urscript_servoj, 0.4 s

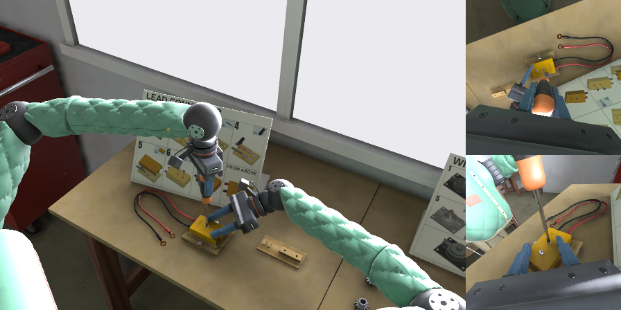R joints -65 114 60 118 164 -64 89, 582 -214 913, -39 83 -40, 91 42 0, 50. L joints 108 10 -79 101 -70 99 -135, 586 -195 1062, 0 -1 -100, 76 65 0, 29. Torso joints 459. Base. Camera -182 -423 1858, 74 15 -65, 21 -98 1
servoj([-1.1370, 1.9812, 1.0415, 2.0592, 2.8574, -1.1182, 1.5478]) # right
rq_move(140) # right
servoj([1.8845, 0.1771, -1.3859, 1.7705, -1.2255, 1.7269, -2.3561]) # left
rq_move(188) # left
set_torso([0.459])
set_base([0.000, 0.000, 0.0000])

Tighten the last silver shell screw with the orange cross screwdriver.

servoj([-1.1357, 1.9815, 1.0396, 2.0612, 2.8523, -1.1162, 1.5503]) # right
servoj([1.9381, 0.1852, -1.4309, 1.7705, -1.1826, 1.6862, -1.9217]) # left
rq_move(210) # left
set_base([0.000, 0.000, -0.0001])
